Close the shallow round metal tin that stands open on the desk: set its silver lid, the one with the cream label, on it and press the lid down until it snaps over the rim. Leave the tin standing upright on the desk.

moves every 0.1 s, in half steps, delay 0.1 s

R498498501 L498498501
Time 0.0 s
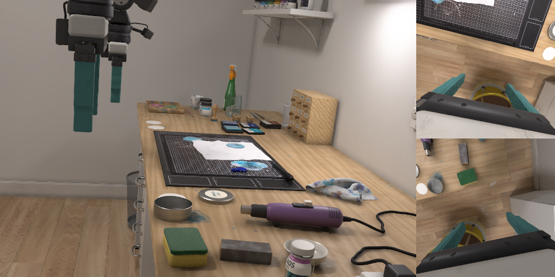C513 R458539431500600500516500401110e380434451 L441556587500600500516500401110e372434575

R501498504
R505500509 L497500500
R511504520 L497500500
R517508530
R522510544500500497500
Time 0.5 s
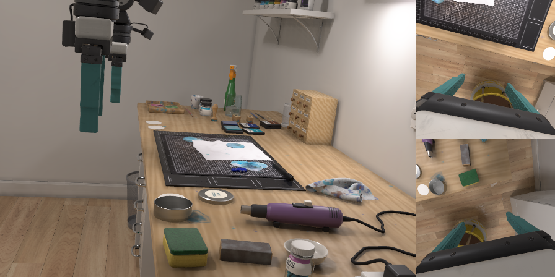C513 R460540434499600500516500401110e381435452 L441556587500600500516500401110e372434575

R527510553
R530512560
R538516570
R544518580500500497500
R547520588
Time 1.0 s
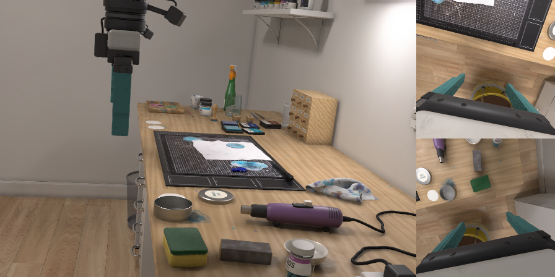C513 R470544450501600500516500401110e388438457 L441556587500600500516500401110e372434575

R547522590500500497500
R545524595500500497500
R545524595502500496500
R547524593502500496500
R548528592499500496500
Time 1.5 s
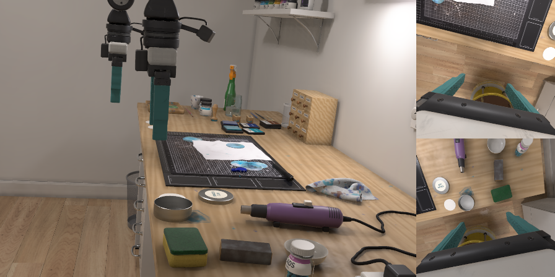C513 R483551475503600501515501401110e399445467 L441556587500600500516500401110e372434575

R550532588499500496500
R549536584502500496500
R548540582502500496500
R544542580
R541542577501500494500
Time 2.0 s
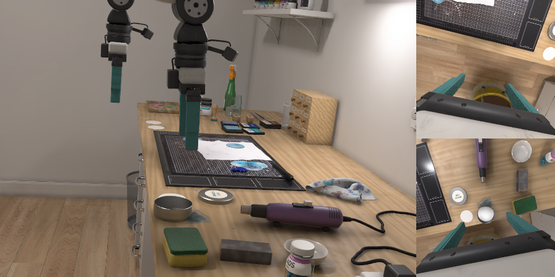C513 R497561499505600501515500401110e411458480 L441556587500600500516500401110e372434575

R538540570
R532540562502498496500
R528540554502500496500
R527540550501500494500
R525538544
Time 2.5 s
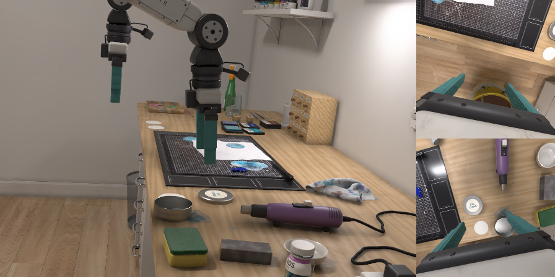C513 R507572517508600502516501401110e419475492 L441556587500600500516500401110e372434575

R520534538502500496500
R516532533502500496500
R516532526
R512534521500500497500
R509532518
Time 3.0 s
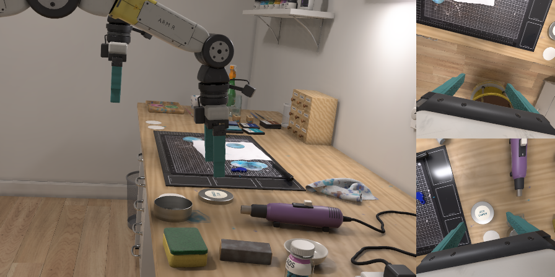C513 R512582526510599502516501401110e423489499 L441556587500600500516500401110e372434575

R506528513500500497500
R503524510502500496500
R502522506
R500520503500500497500
R498518501
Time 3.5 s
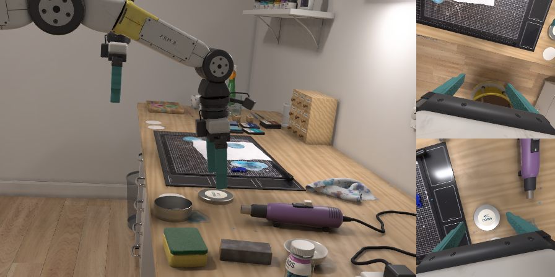C513 R514590529512599503516501401110e424497502 L441556587500600500516500401110e372434575

R497514500
R496510498
R497506497
R497504500
hold
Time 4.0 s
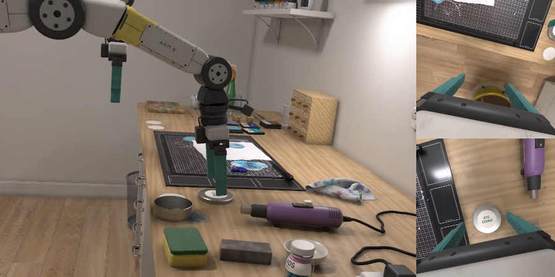C513 R514593529513599503516501401110e425499502 L441556587500600500516500401110e372434575

hold
R496498498
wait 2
R497502497499500498496
R497506497
R497510497502500499493
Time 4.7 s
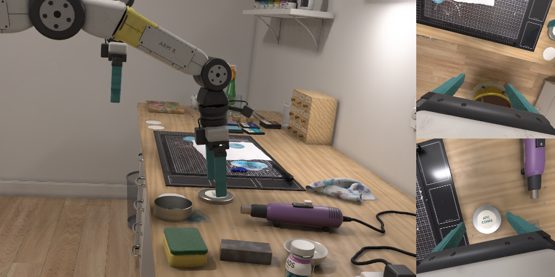C513 R514594529513599502516500401110e425499502 L441556587500600500516500401110e372434575

R496512495
R496514495500500500497
R496514495
R496514495
R497510497
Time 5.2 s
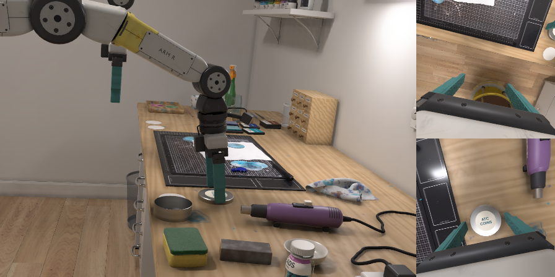C513 R514598528513599503516500401100e425501502 L441556587500600500516500401110e372434575

R497506500
hold
hold
R496498498500500500466
hold
hold
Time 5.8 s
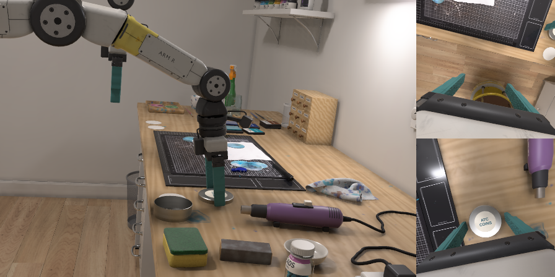C513 R514600528513599502516500401100e425502502 L441556587500600500516500401110e372434575

hold
hold
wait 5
R496496498
R493496498
hold
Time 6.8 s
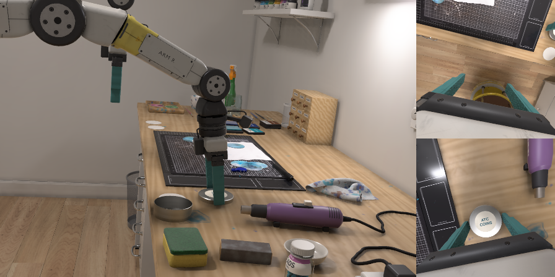C513 R514600528513599503516500401088e425502502 L441556587500600500516500401110e372434575

hold
hold
R497494500
R499490498
R499484498
R496480495
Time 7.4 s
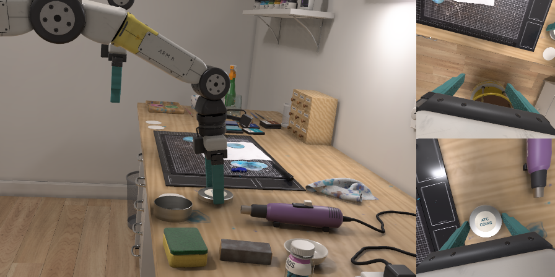C513 R514599528513599502516500401088e425501502 L441556587500600500516500401110e372434575

R489474493
R484472487
R479468481
R475470472
R470470463
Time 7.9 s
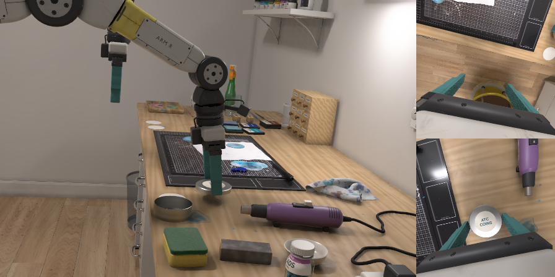C513 R512592526514599503516500401088e424491499 L441556587500600500516500401110e372434575

R469474455
R464478452
R460484450
R459490449
R460496447
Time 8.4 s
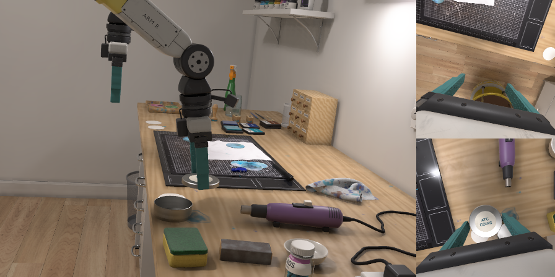C513 R503586514514599503516500401088e419474491 L441556587500600500516500401110e372434575

R463500450
R465504456
R470508463
R475510469
R480512475
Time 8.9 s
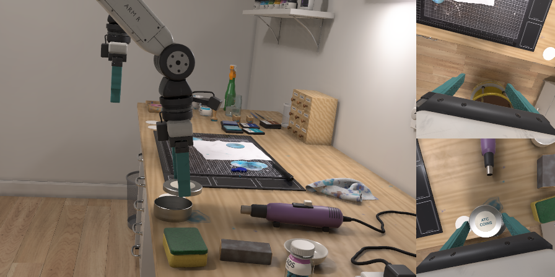C513 R494587501514599503516500401088e416466483 L441556587500600500516500401110e372434575

R483512483
R490510490
R493508495
R494508499
R494504499
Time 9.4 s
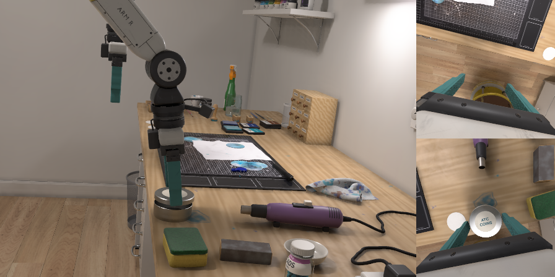C513 R491590497513599503516500401088e415465481 L441556587500600500516500401110e372434575

hold
hold
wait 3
R500500500
hold
R498498501
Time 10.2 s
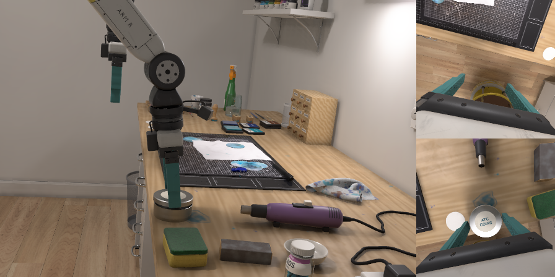C513 R490591497513599503516500401088e415466481 L441556587500600500516500401110e372434575

hold
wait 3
R500500500
hold
R499502498
R497504500
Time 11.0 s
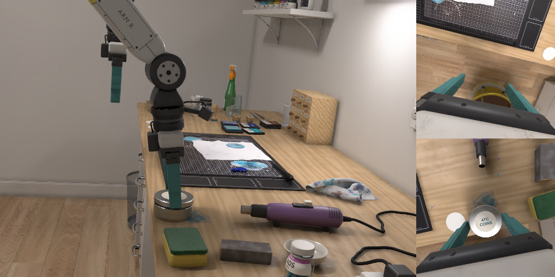C513 R491592497513599503516500401088e416466481 L441556587500600500516500401110e372434575

R497506500
R497506500
R499506498
R499508498
R499510498
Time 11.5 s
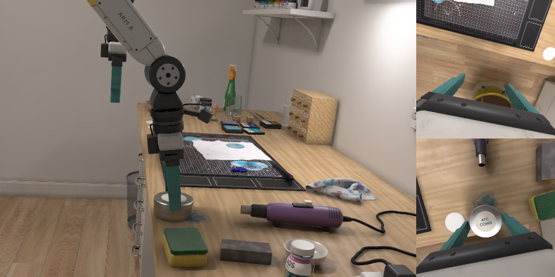C513 R491593497514599503516500401088e416467481 L441556587500600500516500401110e372434575

R496512498
R496514498
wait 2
R496508498
R496504498
R495500497
R495496497
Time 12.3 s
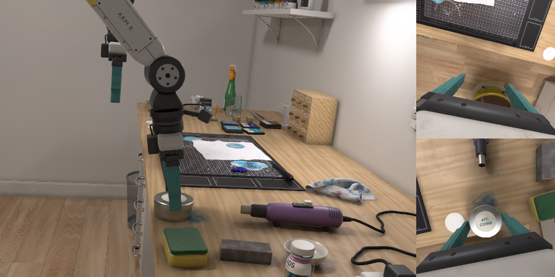C513 R491593497514599503516501401088e416467481 L441556587500600500516500401110e372434575

R495496497
hold
R497496500
hold
hold
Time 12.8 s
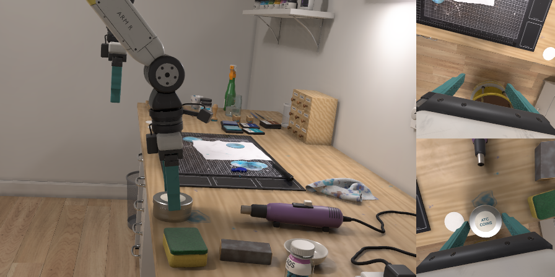C513 R490593497513599503516500401088e416466481 L441556587500600500516500401110e372434575

hold
R499500498
hold
R502502499
R500502500
R497504500
